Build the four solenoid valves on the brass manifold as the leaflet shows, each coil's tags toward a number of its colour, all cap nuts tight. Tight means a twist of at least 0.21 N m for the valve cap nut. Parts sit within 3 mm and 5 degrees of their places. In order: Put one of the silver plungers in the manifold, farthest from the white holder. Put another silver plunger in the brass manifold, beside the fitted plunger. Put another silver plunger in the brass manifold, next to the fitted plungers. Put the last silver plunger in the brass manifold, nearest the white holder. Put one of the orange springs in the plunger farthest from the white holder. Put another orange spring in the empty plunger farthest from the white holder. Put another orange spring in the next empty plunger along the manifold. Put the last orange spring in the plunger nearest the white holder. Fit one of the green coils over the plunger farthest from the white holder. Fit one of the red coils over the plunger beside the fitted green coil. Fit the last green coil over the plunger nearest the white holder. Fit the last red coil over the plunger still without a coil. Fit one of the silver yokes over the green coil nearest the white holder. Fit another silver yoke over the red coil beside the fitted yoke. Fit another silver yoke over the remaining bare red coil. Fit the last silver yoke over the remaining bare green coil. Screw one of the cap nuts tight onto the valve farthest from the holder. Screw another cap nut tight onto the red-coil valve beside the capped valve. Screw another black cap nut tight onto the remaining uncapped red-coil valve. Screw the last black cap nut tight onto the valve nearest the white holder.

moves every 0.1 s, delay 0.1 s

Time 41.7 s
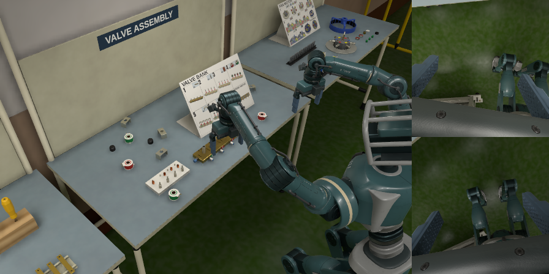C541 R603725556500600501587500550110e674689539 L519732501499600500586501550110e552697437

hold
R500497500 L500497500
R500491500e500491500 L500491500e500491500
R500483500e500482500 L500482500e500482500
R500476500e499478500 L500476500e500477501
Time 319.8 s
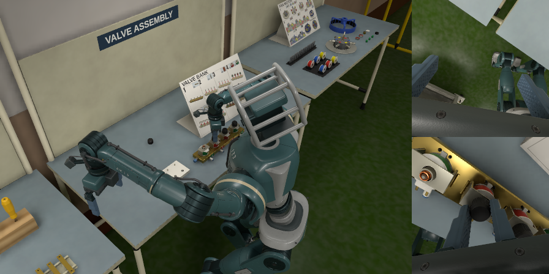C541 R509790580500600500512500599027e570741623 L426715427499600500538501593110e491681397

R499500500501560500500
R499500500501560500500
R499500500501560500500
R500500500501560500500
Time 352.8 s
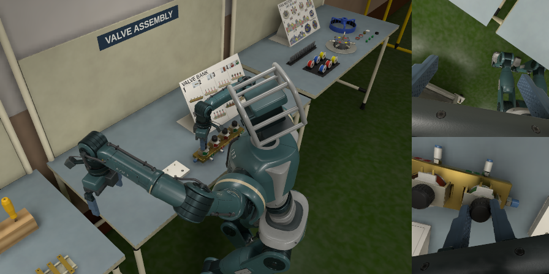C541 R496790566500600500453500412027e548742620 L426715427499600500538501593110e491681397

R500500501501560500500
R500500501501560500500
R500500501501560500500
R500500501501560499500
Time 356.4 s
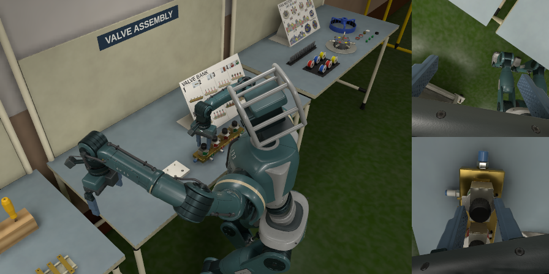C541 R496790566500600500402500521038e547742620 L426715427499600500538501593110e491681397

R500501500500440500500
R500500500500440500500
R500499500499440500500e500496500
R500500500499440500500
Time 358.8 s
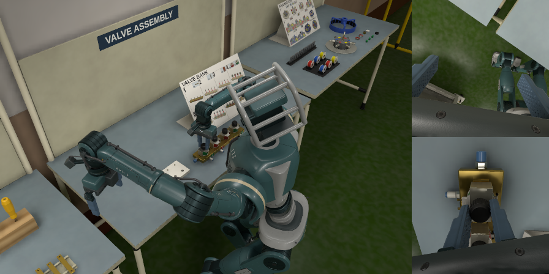C541 R496791566500600500424500566027e548743620 L426715427499600500538501593110e491681397

R500499501501560500500
R500499501501560500500
R500499501501560500500
R500499500500561500500e500499500
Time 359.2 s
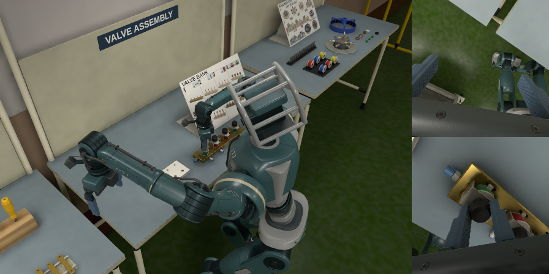C541 R496791566500600500492500600027e548743620 L426715427499600500538501593110e491681397

R499499501500557500500
R500500501500537500500
hold
hold
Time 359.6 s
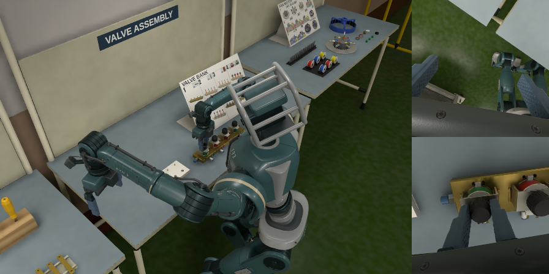C541 R496790566500600500563500577027e548743620 L425715427499600500538501593110e491681397

R500500500
R500500500500501500500
R500500500500507500500
R500500500500512500500
R500500500500510500500
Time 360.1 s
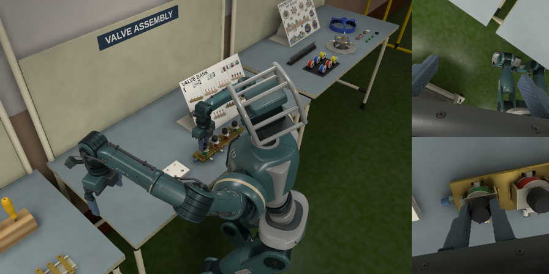C541 R496790566500600500568500573027e548743620 L426715427499600500538501593110e491681397

hold
hold
R500500500501523500500
R500500500501546500500e500497501
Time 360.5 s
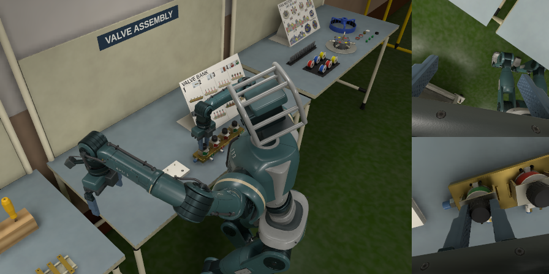C541 R496790566500600500575500566027e547743620 L426715427499600500538501593110e491681397

R500500500500555500500
R500500500500555500500
R500500499500556499500
R500500500500552500500
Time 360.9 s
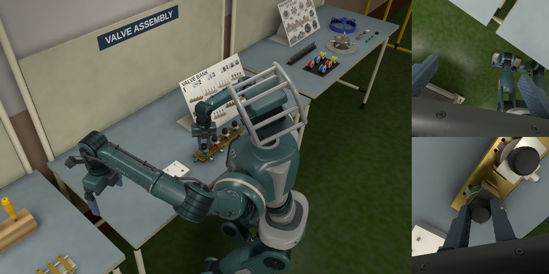C541 R496790566499600500600500503028e548743620 L426715427499600500538501593110e491681397

R500500500500533500500
R500500501500512500510
hold
R500500500500501500500
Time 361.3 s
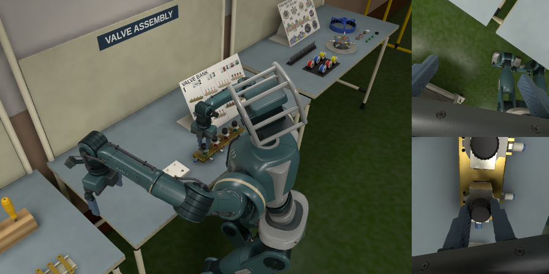C541 R496790566500600500589500455035e548743620 L426715427499600500538501593110e491681397

hold
R500497500500500500540
R500482500500500500540
R501465501500500500540e497481500
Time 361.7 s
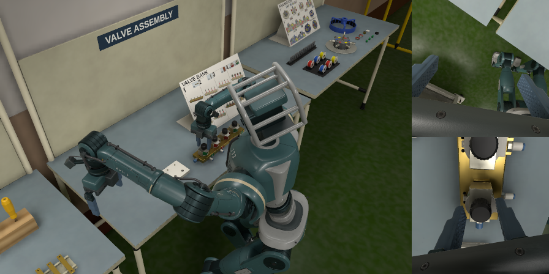C541 R496789566500600500589500455051e547742620 L426715427499600500538501593110e491681397

R508455504500500500540
R517452509501500499540e514475504
R527458515500500499537e529473505
R533467518e543476506
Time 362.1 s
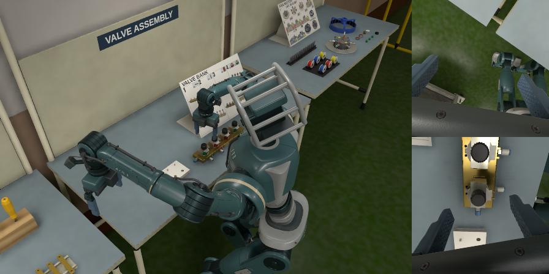C541 R501770569500600500589500455087e554731622 L425715427499600500538501593110e491681397

R530478515
R521487511
R510494506
hold
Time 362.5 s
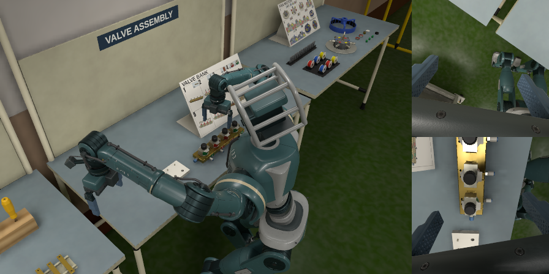C541 R512761574500600500589500454110e566728623 L426715427499600500538501593110e491681397

R500500500
hold
hold
hold
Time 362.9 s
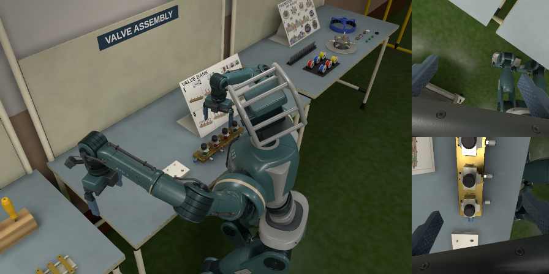C541 R513761574500600500589500455110e566728623 L426715427499600500538501593110e491681397

hold
hold
hold
hold
